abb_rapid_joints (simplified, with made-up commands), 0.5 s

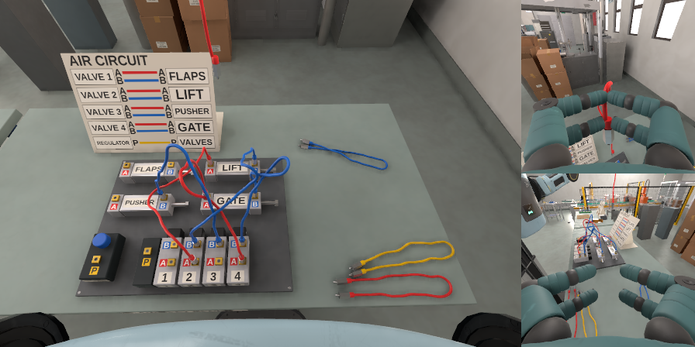R joints -16 69 37 73 142 -108 8, 370 -460 1183, 22 94 -26, 97 -23 0, 25, tips 19 -21 109, 19 21 109, -19 21 109, -19 -21 109. L joints 108 30 -31 96 62 -94 120, 484 133 1604, 89 -40 -21, -41 -91 0, 0, tips 19 6 110, 19 -8 110, -19 -11 107, -19 10 107. Torso joints 791. Base. Head 0 57. Camera 123 0 1477, 54 0 -84, 0 -100 0
T_ROB_R: MoveAbsJ [-16.1,68.7,36.9,73.0,142.0,-108.1,7.6], v10, fine, tool0;
T_ROB_R: g_MoveTo 25.5;
T_ROB_R: Set_thumb [18.6,-20.7,109.1];
T_ROB_R: Set_index [18.6,21.0,109.1];
T_ROB_R: Set_middle [-18.6,21.2,109.1];
T_ROB_R: Set_ring [-18.6,-21.0,109.4];
T_ROB_L: MoveAbsJ [108.5,30.0,-31.4,96.0,61.7,-94.2,120.4], v10, fine, tool0;
T_ROB_L: g_MoveTo 0.0;
T_ROB_L: Set_thumb [18.6,5.5,109.8];
T_ROB_L: Set_index [18.6,-7.6,109.9];
T_ROB_L: Set_middle [-18.6,-10.5,107.2];
T_ROB_L: Set_ring [-18.6,10.4,107.2];
Set_torso [790.6];
Set_base [0.0,0.0,0.0];
Set_head [0.0,57.1];

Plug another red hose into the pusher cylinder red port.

T_ROB_R: MoveAbsJ [-16.0,68.9,36.7,72.5,142.1,-108.3,7.3], v300, fine, tool0;
T_ROB_R: g_MoveTo 25.9;
T_ROB_R: Set_thumb [18.6,-20.7,109.2];
T_ROB_R: Set_index [18.6,21.7,108.7];
T_ROB_R: Set_middle [-18.6,22.0,109.4];
T_ROB_R: Set_ring [-18.6,-22.1,109.3];
T_ROB_L: MoveAbsJ [108.7,29.8,-31.6,96.0,61.6,-94.2,120.6], v300, fine, tool0;
T_ROB_L: Set_thumb [18.6,-4.6,101.4];
T_ROB_L: Set_index [18.6,7.1,97.3];
T_ROB_L: Set_middle [-18.6,1.0,99.3];
T_ROB_L: Set_ring [-18.6,-0.5,99.3];
Set_base [21.0,102.6,0.0];
Set_head [-0.1,57.0];
